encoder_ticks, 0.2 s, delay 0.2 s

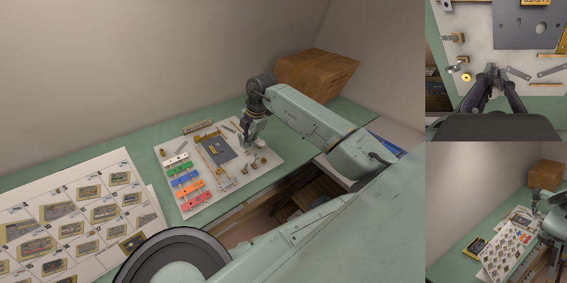R joints 107 99 -84 107 -80 93 92, 519 -375 75, 0 0 -100, 100 0 0, 11. Torso joints 618. Base. Head -30 48. Camera 224 -40 546, 58 -34 -74, -50 -87 0
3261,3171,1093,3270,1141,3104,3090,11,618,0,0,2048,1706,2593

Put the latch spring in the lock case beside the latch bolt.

3184,3202,1114,3259,1177,3117,3162,9,618,0,0,2048,1707,2593
